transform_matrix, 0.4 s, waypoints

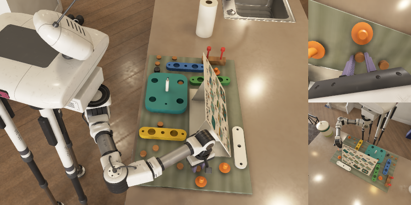R 726 -37 25, 0 1 -100, -72 -70 0, 29. Base. Camera 742 -720 1226, -20 62 -76, 95 32 1
matrix: 0.698 -0.716 0.001 0.726 -0.716 -0.698 0.006 -0.037 -0.004 -0.004 -1.000 0.025; gripper: 0.029
base: 0.000 0.000 0.000

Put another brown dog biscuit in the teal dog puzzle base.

matrix: 0.698 -0.716 0.002 0.721 -0.716 -0.698 0.005 -0.035 -0.002 -0.005 -1.000 0.049; gripper: 0.027
